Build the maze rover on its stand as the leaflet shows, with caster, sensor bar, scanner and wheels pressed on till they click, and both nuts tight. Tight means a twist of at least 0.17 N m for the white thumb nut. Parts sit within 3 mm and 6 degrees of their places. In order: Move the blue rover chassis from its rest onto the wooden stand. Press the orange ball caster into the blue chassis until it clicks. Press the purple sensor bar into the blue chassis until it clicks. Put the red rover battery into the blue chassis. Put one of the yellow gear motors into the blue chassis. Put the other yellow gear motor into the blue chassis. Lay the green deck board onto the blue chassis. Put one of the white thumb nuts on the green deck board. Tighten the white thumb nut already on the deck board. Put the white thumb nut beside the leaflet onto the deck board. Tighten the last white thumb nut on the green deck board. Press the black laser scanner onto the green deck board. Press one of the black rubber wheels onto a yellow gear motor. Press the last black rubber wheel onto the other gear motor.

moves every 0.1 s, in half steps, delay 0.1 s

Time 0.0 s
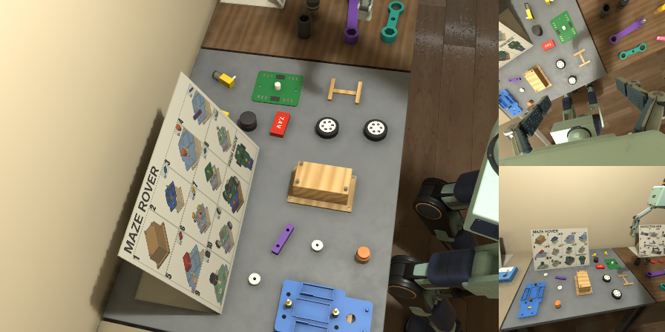C559 R548697466500600500542500591138e612625407

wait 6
R475506471503498506500
R451510443504496512500
R445512432506496513500
R445514433506496515500
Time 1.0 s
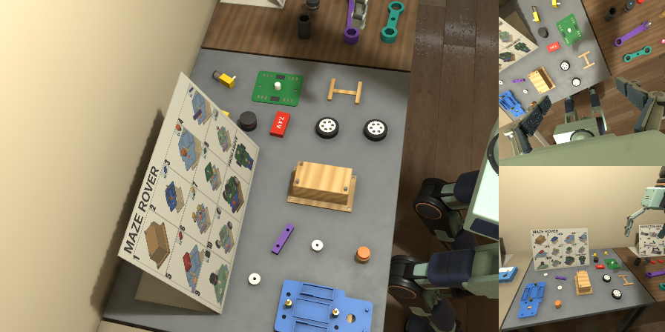C559 R541698458495600502541500591138e615625404

R445514433506496515500e525498490
R446512435504494516500
R436512427505494517500
R441510430504496516500
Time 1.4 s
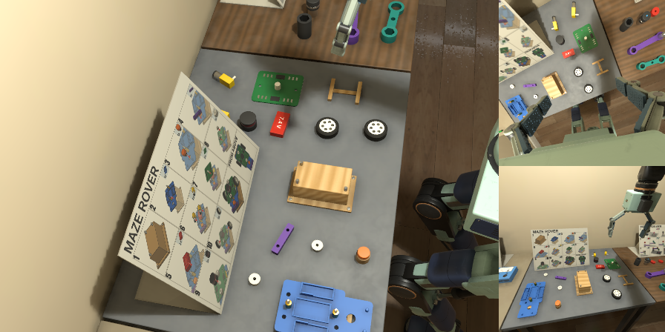C559 R528702443484598506537500593138e619624402

R445510433504496516500
R445512432504494516500
R445510433506494515500
R448510439504496514500
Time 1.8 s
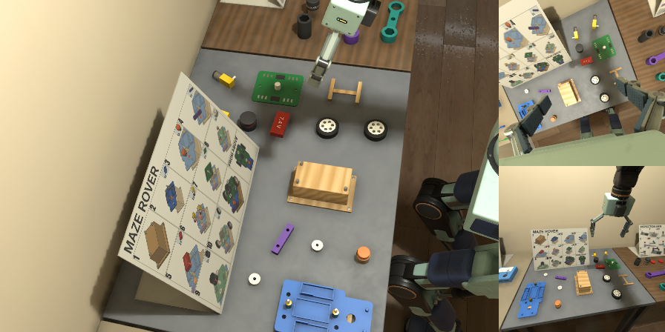C559 R516704428473596510534500594138e619624401

R468506464501498508500
R490502489
R500500500
hold
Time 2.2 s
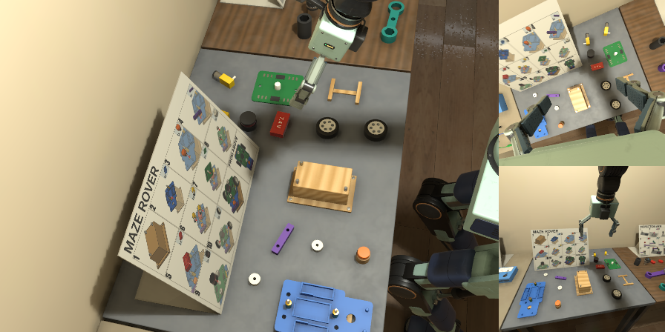C559 R510705422468594511533500594138e618624400

hold
hold
hold
Re503500510
hold
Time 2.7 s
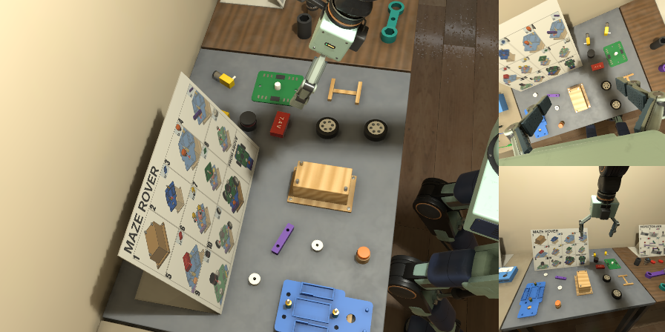C559 R510705422468594511533500594138e619624401

hold
Re504500512
hold
hold
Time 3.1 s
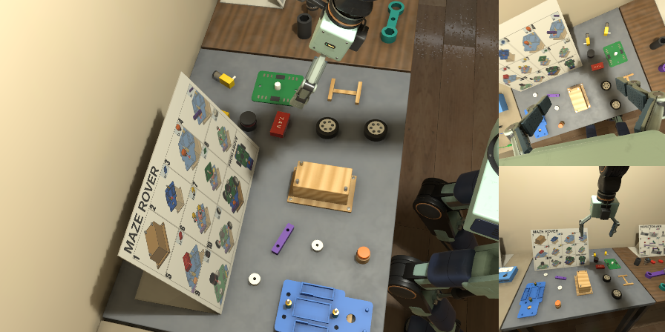C559 R510705422468594511533501595138e619624403

Re502500512
hold
Re502502516
hold
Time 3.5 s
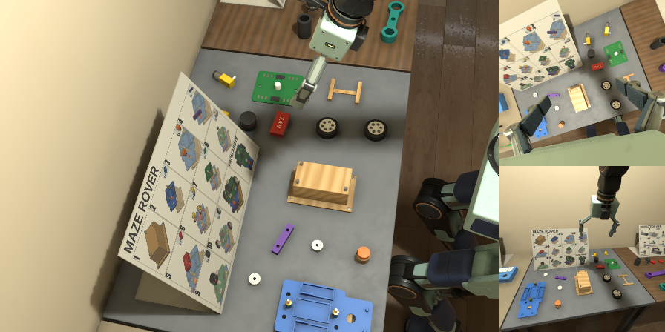C559 R510705422468594511533500594138e619625405

Re503502520
hold
Re504502526
Re503504536
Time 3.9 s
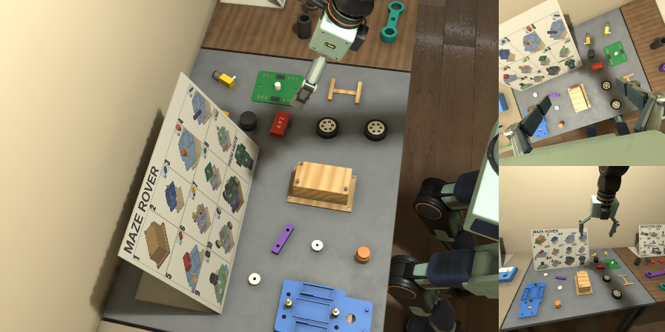C559 R510705422468594511533500594138e620625410

Re504506538
Re502508542
Re501510548
Re500512555
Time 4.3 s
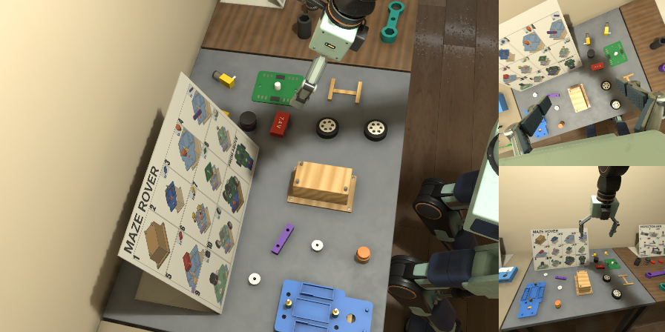C559 R510705422468594511533500595138e620627419

Re499514559
Re495518561
Re494524564
Re490528564
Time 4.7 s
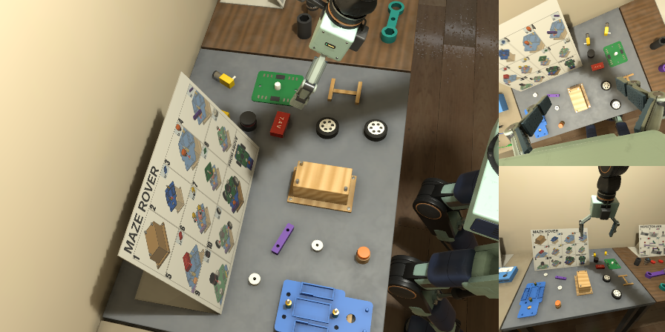C559 R510705422468594511533500594138e619631432

Re488530565
Re483532563
Re481536562
Re477540560
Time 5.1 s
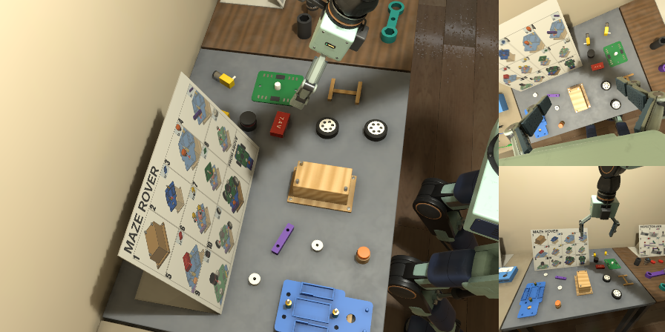C559 R510705422468594511533500594138e615638446

Re475544559
Re470546555
R498500498e467546550
R481506479503498508500e463528524
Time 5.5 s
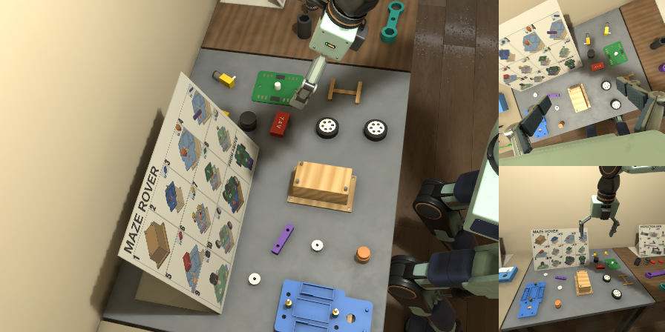C559 R510705422468594511533501595138e610645456

R456512452504496514500
R445514433505496517500e461484470
R445512433505496519500
R445512433505496519500e462480461
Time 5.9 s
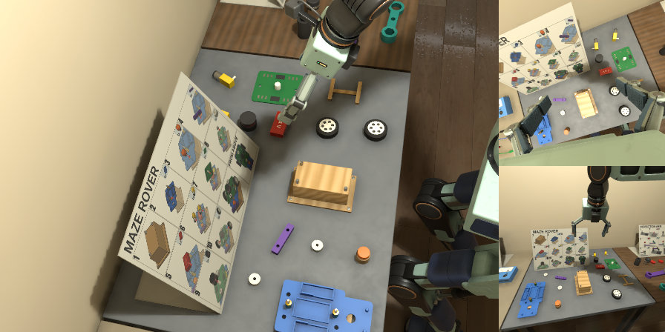C559 R501708411458590513530501595138e600646454

R443510432505496519500
R443512432505494519500e461484455
R447512433505494519500
R446514435505496519500e461490453
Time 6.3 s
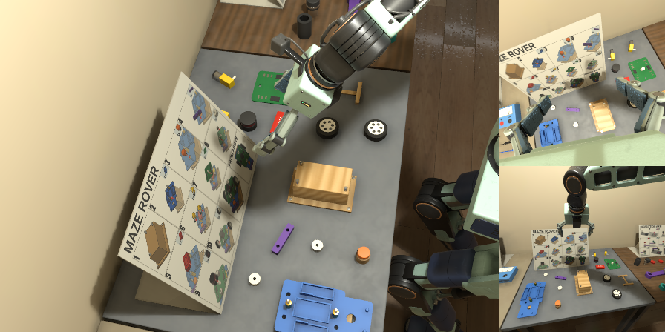C559 R490710398448584515528500596138e593643446

R446512435505496519500
R443510434503494520500e453498455
R445508433503494520500e444512466
R465506455502496514500
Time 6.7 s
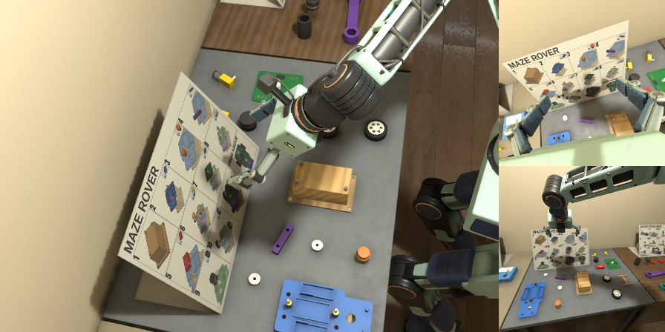C559 R477713382435574516524500597138e579643433

R485502482
hold
hold
hold
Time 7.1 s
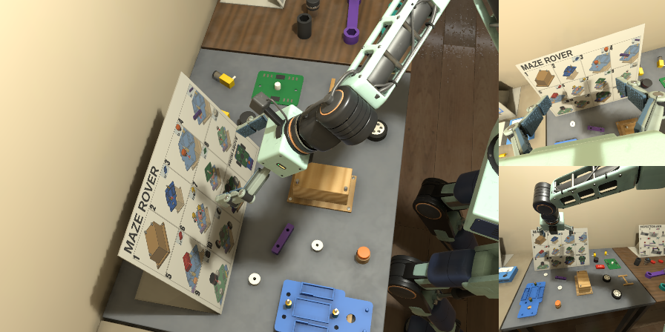C559 R474713378432571516523500597138e577643432

hold
hold
R500500502
R503498504
R505496507
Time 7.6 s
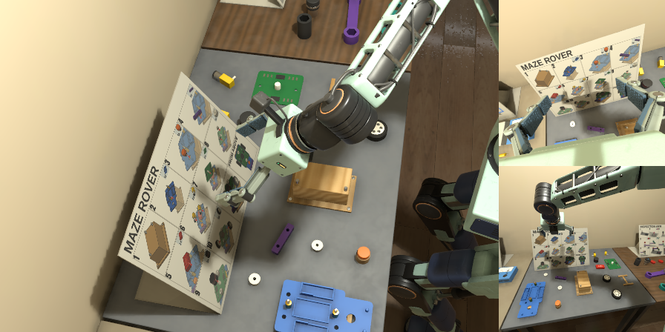C559 R474713378431571516523501597138e578643432

R508492511498502498500
R508490515497502496500
R509490517497502496500
R513488518495502497500e523490507
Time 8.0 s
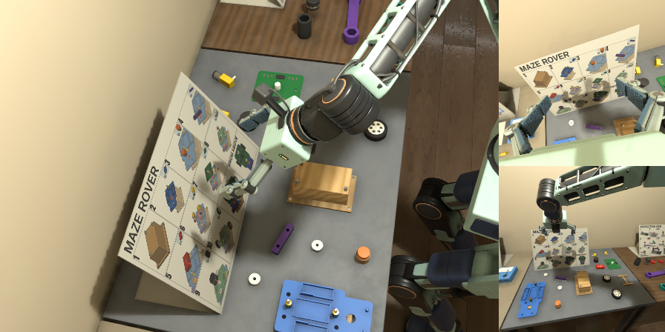C559 R476711381433573515524502597138e581642435

R515484522495502497500
R520484523495502495500e531488507
R520484523495502495500
R522480523495504495500e537486506
